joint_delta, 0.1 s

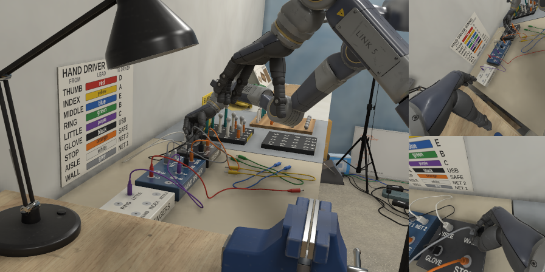R joints 48 49 24 43 27 -85 -23, 497 -545 58, 16 63 -76, 88 -44 -17, 3, tips 17 34 124, 17 59 124, 7 45 63, -10 43 56, -22 41 51. L joints 47 78 -50 99 86 -93 -9, 479 169 338, 5 1 -100, -59 81 -2, 96, tips 15 12 123, 21 -106 124, 4 -106 125, -13 -107 122, -28 -104 102. Torso joints 599. Base. Camera 690 929 500, -15 -95 -28, -99 14 6

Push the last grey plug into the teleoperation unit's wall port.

R498494499492496507497497t502528488i503475488m500500500r500500500l501499501 L497502500497500500501500
